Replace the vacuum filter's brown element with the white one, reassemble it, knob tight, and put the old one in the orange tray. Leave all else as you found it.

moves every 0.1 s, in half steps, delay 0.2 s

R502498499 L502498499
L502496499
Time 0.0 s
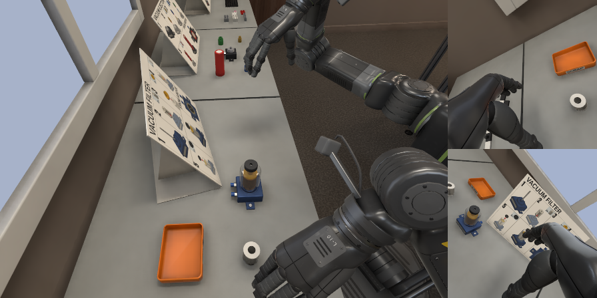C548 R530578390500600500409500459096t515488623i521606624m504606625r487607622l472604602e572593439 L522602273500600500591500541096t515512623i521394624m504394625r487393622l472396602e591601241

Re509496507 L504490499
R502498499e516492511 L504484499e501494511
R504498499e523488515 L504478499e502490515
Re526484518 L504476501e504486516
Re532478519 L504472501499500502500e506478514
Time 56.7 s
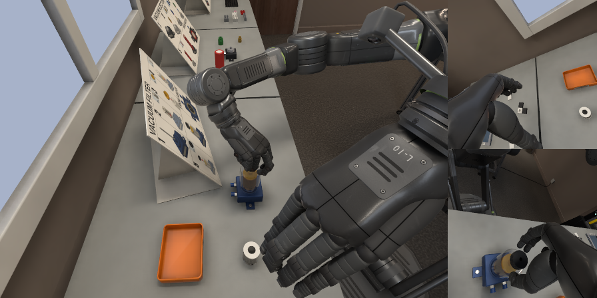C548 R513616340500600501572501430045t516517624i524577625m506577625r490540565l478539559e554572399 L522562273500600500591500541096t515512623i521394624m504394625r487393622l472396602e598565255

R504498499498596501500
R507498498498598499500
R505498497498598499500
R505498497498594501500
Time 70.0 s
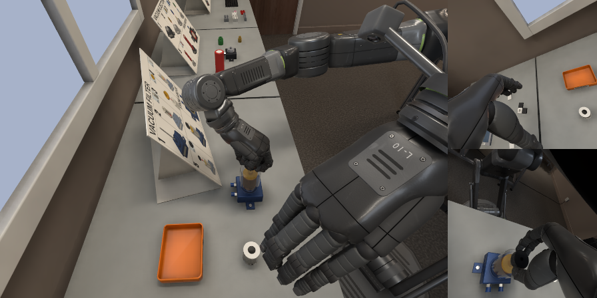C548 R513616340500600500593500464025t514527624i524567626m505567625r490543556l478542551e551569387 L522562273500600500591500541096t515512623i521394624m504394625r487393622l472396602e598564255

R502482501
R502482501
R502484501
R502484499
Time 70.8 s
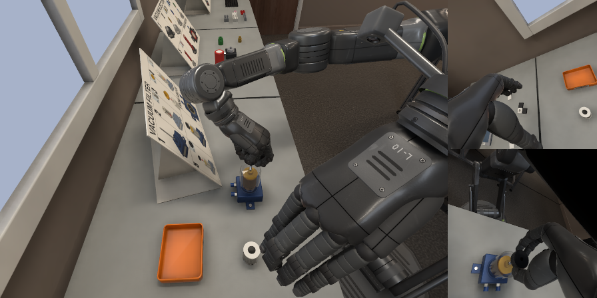C548 R513608340500600500593500464025t514527624i524567626m505567625r490543556l478542551e551565388 L522562273500600500591500541096t515512623i521394624m504394625r487393622l472396602e598565255

hold
hold
R503498526500512500500
R502500552500524500500
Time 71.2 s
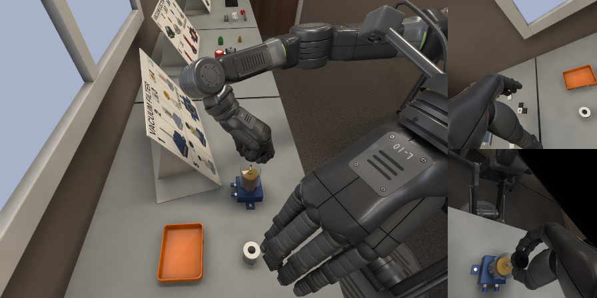C548 R513608340500600500593500464025t514527624i524567626m505567625r490543556l478542551e550564388 L522562273500600500591500541096t515512623i521394624m504394625r487393622l472396602e598564255

R500502568499530502500t504525492i498486496m500488496
R500504566500530500500t503523493m500489496
R499506562500530500500
R499508556500530500500
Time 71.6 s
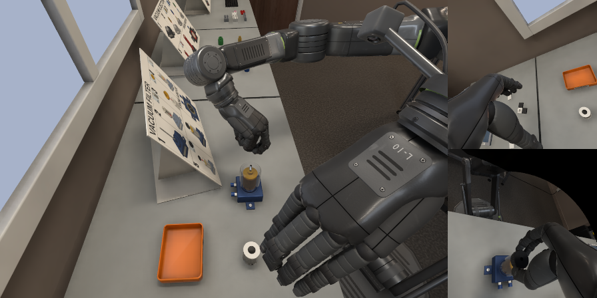C548 R512609354500600500583500445025t515527624i524567626m505567625r490543556l478542551e554566402 L522562274500600500591500541096t515512623i521394624m504394625r487393622l472396602e598564255

R500508552500530500500e524500556
R498508551500530500500
R500510554500530500500
R501514556500532500500
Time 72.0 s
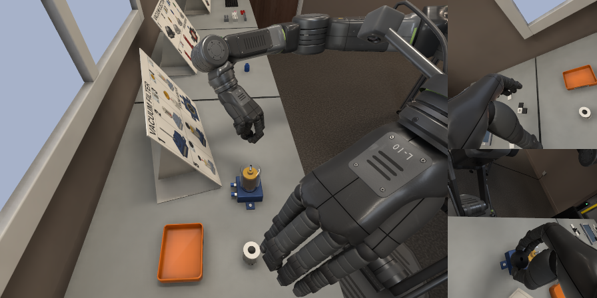C548 R511611365500600500569500428025t515526624i524567626m505566625r490543556l478542551e558566414 L522562273500600500591500541096t515512623i521394624m504394625r487393622l472396602e598565255

R499520556500534500500
R498524560500536500500
R500526558500536500500
R503526557499536502500
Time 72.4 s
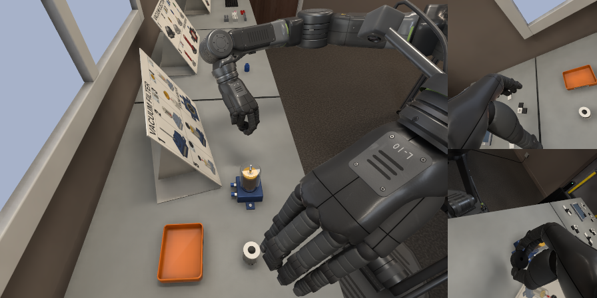C548 R511615376500600500552500414025t515526624i524567626m505566625r490543556l478542551e565568425 L522562273500600500591500541096t515512623i521394624m504394625r487393622l472396602e598565255

R502530554499536502500
R500534554500536500500
R499536548500534500500
R501536542500532500500
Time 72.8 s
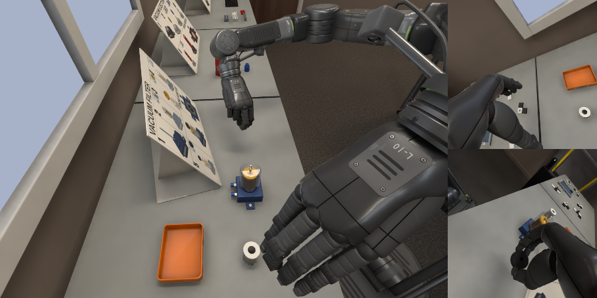C548 R510623389500600500525500403025t515526624i524567626m505566625r490543556l478542551e572568434 L522562273500600500591500541096t515512623i521394624m504394625r487393622l472396602e598565255

R502534538500528500500
R502534532499526502500
R501532519499522502500
R501530511502518501500
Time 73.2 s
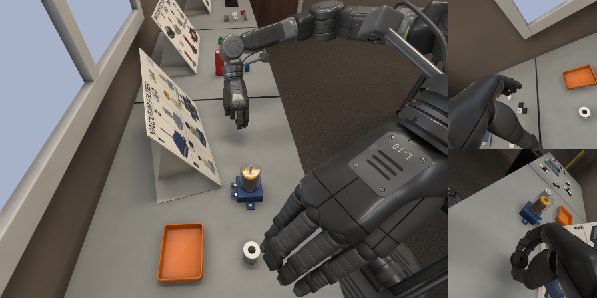C548 R510630396500600499506499400025t515526624i524567626m505566625r490543556l478542551e578569439 L522562273500600500591500541096t515512623i521394624m504394625r487393622l472396602e598565255

R501528502502514501500
R502526501500512500500e502502501
R502526499500510500500
R501526498499508502500
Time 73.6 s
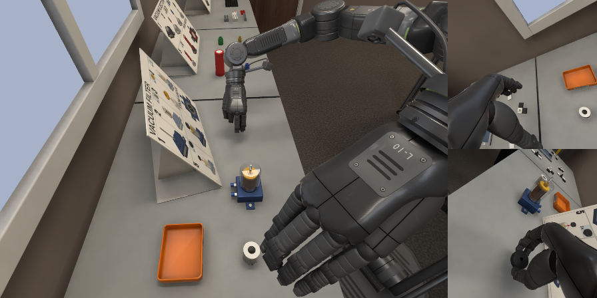C548 R510637398500600500495500400025t515526624i524567626m505566625r490543556l478542551e579569440 L522562273500600500591500541096t515512623i521394624m504394625r487393622l472396602e598565255

R503524497499506502500
R502518499500504500500
R502512499500502500500
R502508499
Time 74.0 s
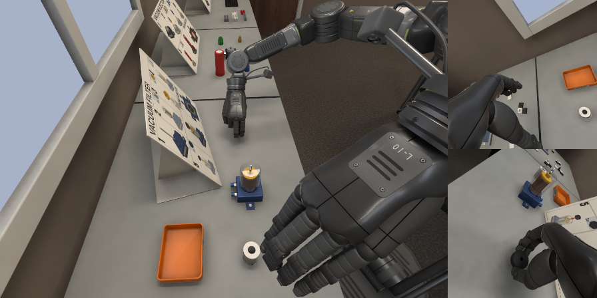C548 R510643398500600500490500401025t515526624i524567626m505566625r490543556l478542551e580571440 L522562273500600500591500541096t515512623i521394624m504394625r487393622l472396602e598564255

R502504499
R502504499
R504502499
R504500499
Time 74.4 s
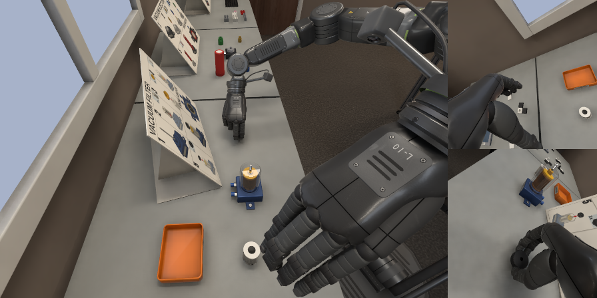C548 R510645398500600500490500401025t515526624i524567626m505566625r490543556l478542551e579572440 L522562273500600500591500541096t515512623i521394624m504394625r487393622l472396602e598564255

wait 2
Rt501512497i499493498m501495498
Rt501500500i500499500m500499500
Rt500499500i500501500m500501500
Rt500499500i500502500m500502500
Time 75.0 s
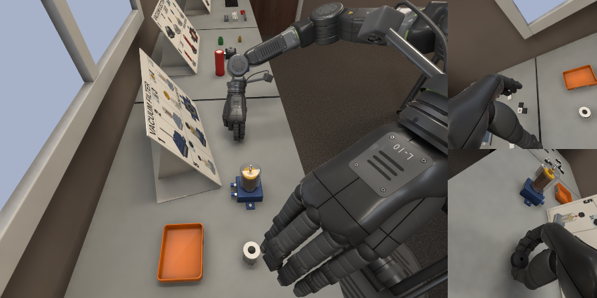C548 R510645398500600500490500401028t515525624i524567626m506567625r490543556l478542551e579572440 L522562273500600500591500541096t515512623i521394624m504394625r487393622l472396602e598564255

Rt500499500i500502500m500502500
Rt500498500i500503500m500503500
Rt500492500i500508500m500509500r500499504l500499503
Rt500491500i500509500m500509500
Rt500494500i500506500m501506500r500498507l501498506
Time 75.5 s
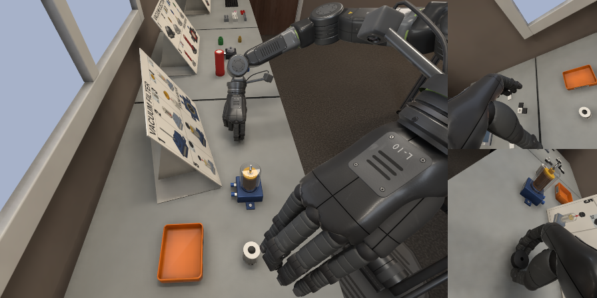C548 R510645398500600500490500401036t515521624i524572626m505572625r490543557l478541551e579572440 L522562273500600500591500541096t515512623i521394624m504394625r487393622l472396602e598564255

Rl500499503
Rr500501503l500500503
Rr500500502l500500502
R502488499t500496500i500504500m500505500r500500502
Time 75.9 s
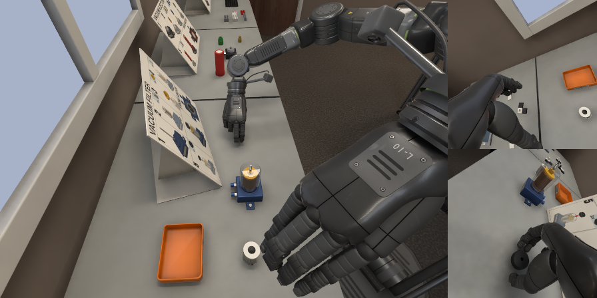C548 R510645398500600500490500401048t515515624i524578626m506578625r490541563l478540557e579572440 L522562273500600500591500541096t515512623i521394624m504394625r487393622l472396602e598564255

R502474499t500494500i500506500m500506500
R501462498l501500501
R503458497r500499501
R502464499m500501500
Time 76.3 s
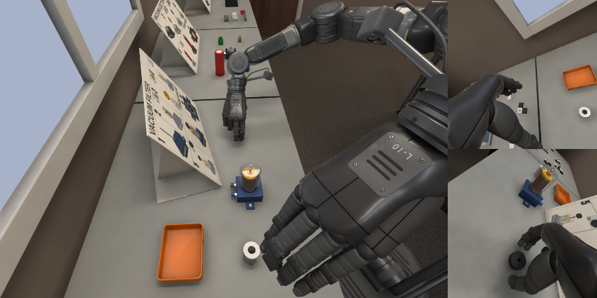C548 R510641398500600500490500401058t515511624i524583626m506583625r490541565l478540558e580570441 L522562273500600500591500541096t515512623i521394624m504394625r487393622l472396602e598564255

Rl500499501
R502494499
hold
hold
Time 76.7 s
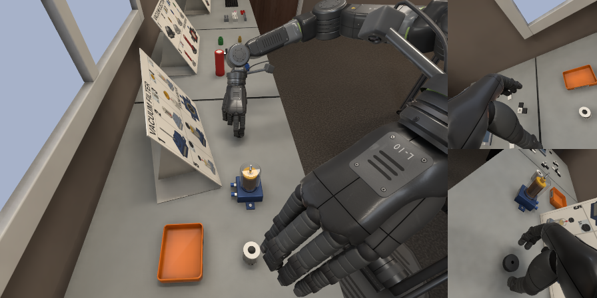C548 R510637397500600500490500401060t515509624i524584626m506584625r490540566l478539560e580569441 L522562273500600500591500541096t515512623i521394624m504394625r487393622l472396602e598564255

R504470478500508500500t500494500i500506500m500506500
R505442458500514500500t500492500i500508500m500508500
R506426448500518500500
R509428446500518500500
R509434444500518500500
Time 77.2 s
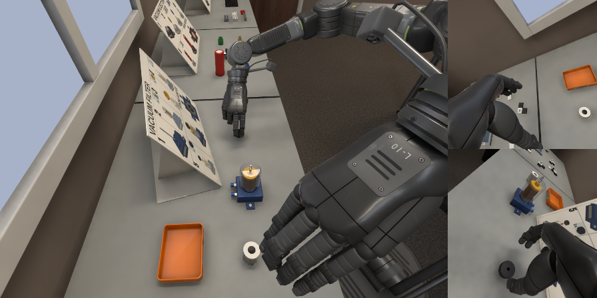C548 R510628391500600500482500402074t515503624i524591626m507591625r490540566l478539560e582566443 L522562273500600500591500541096t515512623i521394624m504394625r487393622l472396602e598564255

R509442446500520500500
R507450444500520500500
R508456442499520502500
R507466438499520502500e490494493
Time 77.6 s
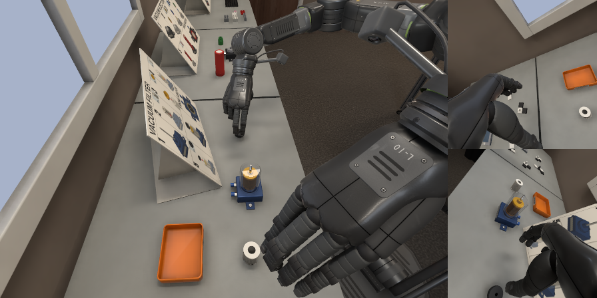C548 R511617381500600500469500405075t515502624i524592626m507592625r490540566l478539560e582563443 L522562273500600500591500541096t515512623i521394624m504394625r487393622l472396602e598564255

R507476438500520500500e486494490
R507484438500520500500
R506490440500522500500
R507494436500524500500
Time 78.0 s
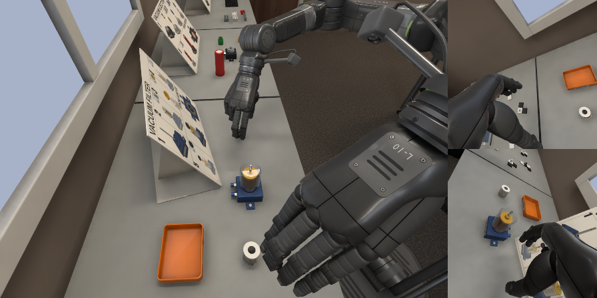C548 R512611367500600500454500411075t515502624i524592626m506592625r490540566l478539560e579563441 L522562273500600500591500541096t515512623i521394624m504394625r487393622l472396602e598564255

R507494431498524499500
R507494429498524499500
R507494431500524500500
R507494429500524500500
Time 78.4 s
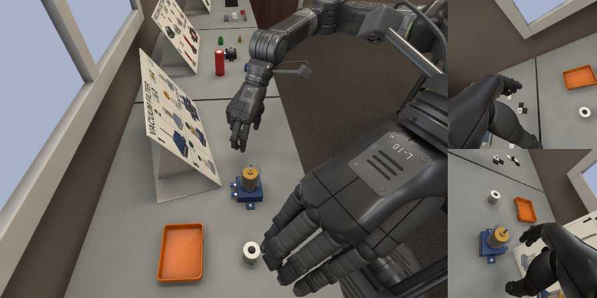C548 R513610353500600500440500420075t515502624i524592626m506592625r490540566l478539560e573565435 L522562273500600500591500541096t515512623i521394624m504394625r487393622l472396602e598564255

R507496431499524502500
R506496456499516502500
hold
hold
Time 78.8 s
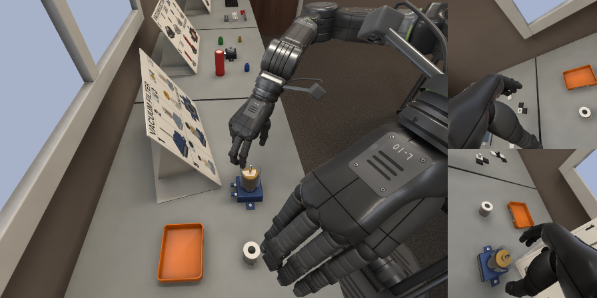C548 R514609340500600500429500430075t515502624i524592626m506592625r490540566l478539560e566567427 L522562273500600500591500541096t515512623i521394624m504394625r487393622l472396602e598564255

hold
hold
hold
R503510497t500505500i500497500m500495500
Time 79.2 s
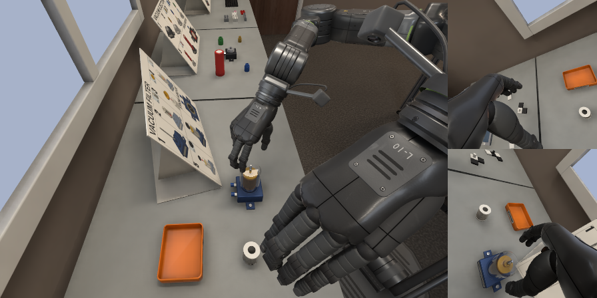C548 R514609340500600499428499431075t515502624i524592626m506592625r490540566l478539560e567567427 L522562273500600500591500541096t515512623i521394624m504394625r487393622l472396602e598564255

R503522497
R502528499i500497500
R501526498t500504500
R501524498t501512500i499495500m500495499r500501498l501501498
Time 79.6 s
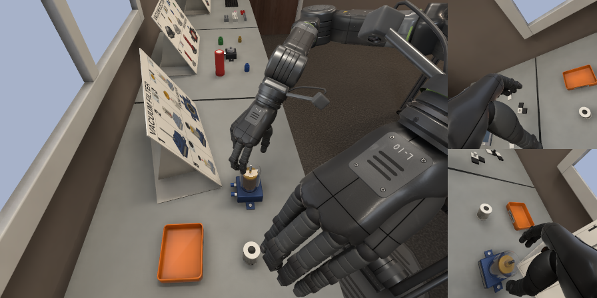C548 R514613340500600500428500431067t515506624i524589626m506587625r490540566l478539560e567568427 L522562273500600500591500541096t515512623i521394624m504394625r487393622l472396602e598564255

R502526499t500501500i500501500m500499500r500501500l501500500
R503526497t500496500i500500499m500501500r500500501e499502498
R503526497i500501500l500500501
R503524497500500500500m500502500
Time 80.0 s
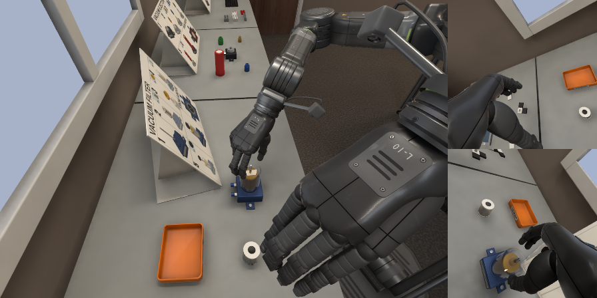C548 R514619340500600499428499431060t515511624i524587626m506585625r490541565l479539559e567570427 L522562273500600500591500541096t515512623i521394624m504394625r487393622l472396602e598564255

R502524499t500499500
R502512499
hold
hold
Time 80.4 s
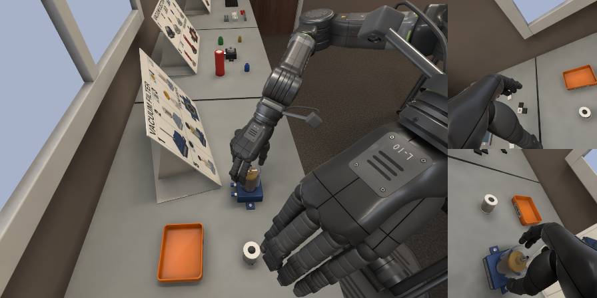C548 R513624339500600500428500431066t515506624i524587626m506587625r490540566l479539560e567571426 L522562273500600500591500541096t515512623i521394624m504394625r487393622l472396602e598564255

R502498499t500503500i500499500m500497500
Rt500505500i500497500m500495500
Rm500495500
Rt500504500i500496500m500495500
Rt500504500i500496500m500495500
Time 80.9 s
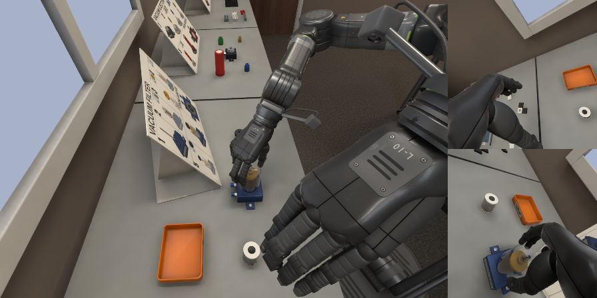C548 R514624339500600500428500431058t515510624i523585626m506583625r490540566l479539560e567571426 L522562273500600500591500541096t515512623i521394624m504394625r487393622l472396602e598564255

Rt500504500i500496500m500495500
Rt500504500i500496500m499500500
Rt500499500i500495500m500501500
Ri500495500
Rt500504500i500498500m500497500r500500499
Rt501513499i500495499m500493499r500500497l500500498
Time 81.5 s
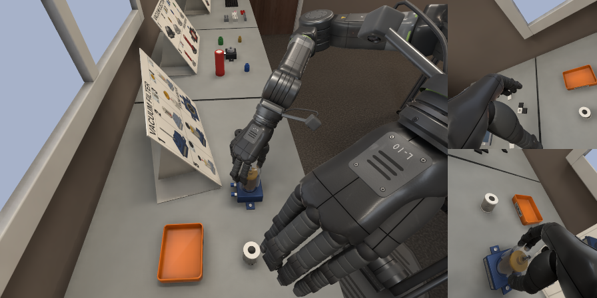C548 R514624339500600500428500431053t515512625i524579626m506581625r490540566l479539560e567571426 L522562273500600500591500541096t515512623i521394624m504394625r487393622l472396602e598564255

Rt501521497i499491498m500490498l501500497
Rt501521496i499490498r500500497
Rt501521496i499488498m500489497r500500497l501501497
Rr500500497
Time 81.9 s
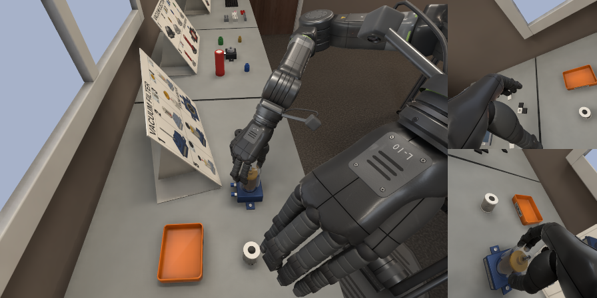C548 R514624339500600500428500431049t515514624i524578625m506579625r490540564l479539557e567571426 L522562273500600500591500541096t515512623i521394624m504394625r487393622l472396602e598564255

Rr500500497l500500498
Rr500500497l500500498
hold
R502490499r500501497l500501498
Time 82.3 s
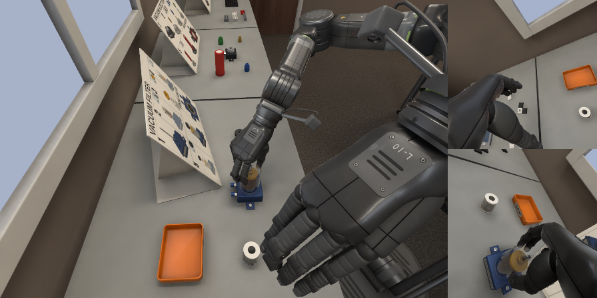C548 R514624339500600500428500431049t515514624i524578625m506578625r490540560l479540555e567571426 L522562273500600500591500541096t515512623i521394624m504394625r487393622l472396602e598564255

R502484499
R502480499
R504480499r500501499l500501499
R502480499
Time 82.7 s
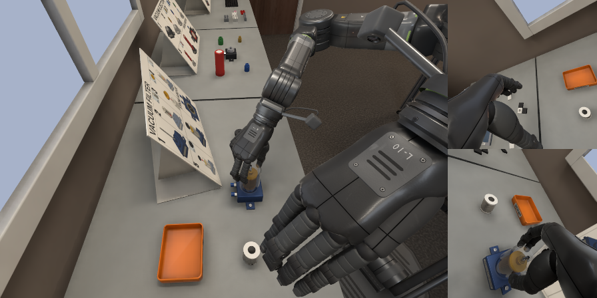C548 R513622339500600500428500431049t515514624i524578625m506578625r490541557l478541552e567570426 L522562273500600500591500541096t515512623i521394624m504394625r487393622l472396602e598564255

R502480501
R502480501t502521497r499501499l500500499
R502480499
hold
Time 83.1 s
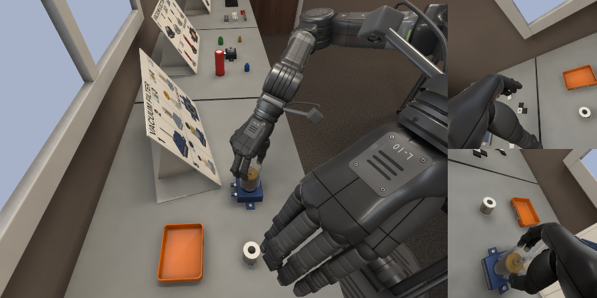C548 R513619339500600500428500431049t515514624i524578625m506578625r490542556l478542551e567569427 L522562273500600500591500541096t515512623i521394624m504394625r487393622l472396602e598564255

hold
hold
R502468499
R504440499
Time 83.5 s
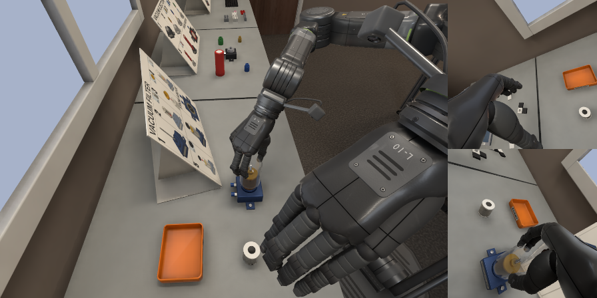C548 R513617339500600500428500431049t515514624i524578625m506578625r489542556l478542551e566569427 L522562273500600500591500541096t515512623i521394624m504394625r487393622l472396602e598564255

R502428499
R504438499
R502446499
R502456499
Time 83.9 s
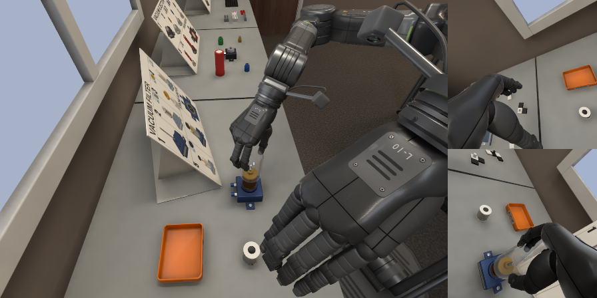C548 R514605339500600499428500431049t515514624i524578625m506578625r489542556l478542551e566565426 L522562273500600500591500541096t515512623i521394624m504394625r487393622l472396602e598564255

R501466498
R501472498
R508482502
R514486508
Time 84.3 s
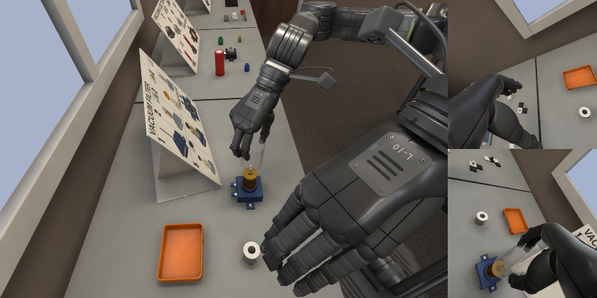C548 R513598339500600500428500431049t515514624i524578625m506578625r489542556l478542551e565563426 L522562273500600500591500541096t515512623i521394624m504394625r487393622l472396602e598564255

R522490517
R531492521
R537494525
R537496525
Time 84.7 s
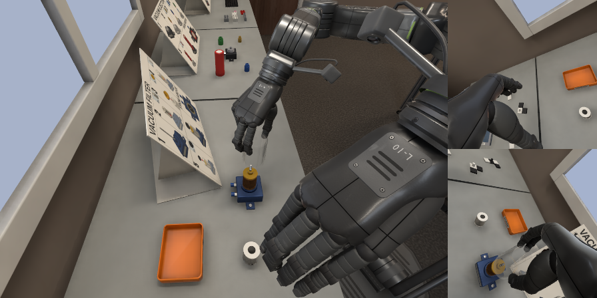C548 R516597341500600500428500431049t515514624i524578625m506578625r489542556l478542551e568562429 L522562273500600500591500541096t515512623i521394624m504394625r487393622l472396602e598564255

R536504527
R540512528
R544522529
R546534529
